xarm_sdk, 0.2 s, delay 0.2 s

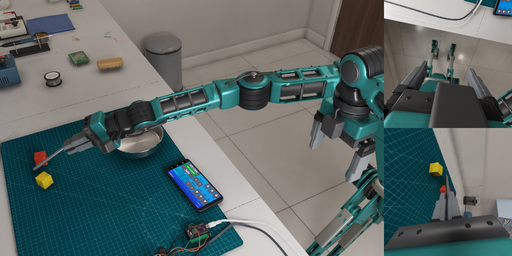R 800 -457 72, 85 -34 -41, 38 -15 91, 8. L 345 -32 198, 0 0 -100, 0 -100 0, 94. Camera 837 321 726, -34 -69 -64, -89 45 -1
right.set_servo_cartesian([799.6, -456.8, 71.7, 114.5, 0.0, 68.2])
right.set_gripper_position(68)
left.set_servo_cartesian([344.8, -31.6, 197.7, 179.9, 0.0, 0.0])
left.set_gripper_position(850)

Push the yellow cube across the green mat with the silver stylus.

right.set_servo_cartesian([802.0, -453.3, 59.7, 114.5, 0.0, 67.7])
right.set_gripper_position(0)
left.set_servo_cartesian([344.5, -31.6, 197.7, 179.9, 0.0, 0.0])
